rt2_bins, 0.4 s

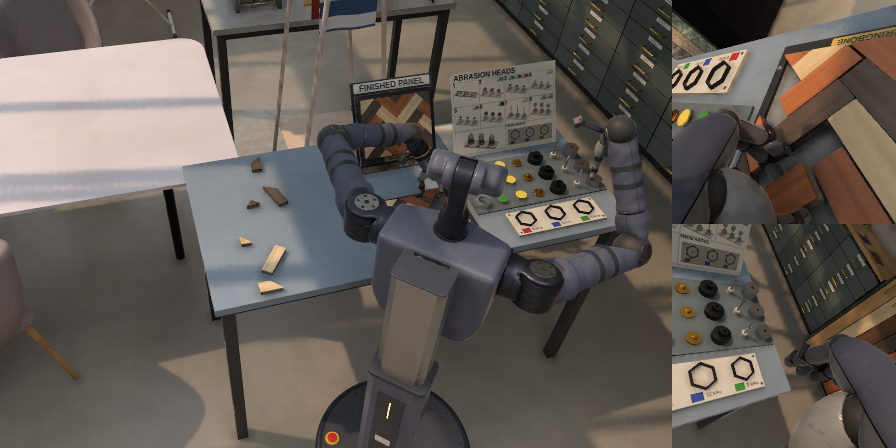R 572 -254 361, 0 0 -100, 100 0 0, 96, tips 15 -12 123, 21 106 124, 4 106 125, -13 107 122, -28 104 102. L 556 194 45, 0 0 -100, 1 100 0, 30, tips 16 -24 124, 24 -69 125, 6 -69 126, -10 -43 56, -22 -42 51. Base. Camera -1034 -210 1530, 63 29 -72, 47 -88 5

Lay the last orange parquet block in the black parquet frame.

0 128 128 128 128 128 128 0 128 128 128 128 128 128 128 128 128 128 128 128 128 128 128 127 128 121 128 128 127 214 128 128 128 128 128 128 128 128 128 128 128 128 128 128 128 128 128 128
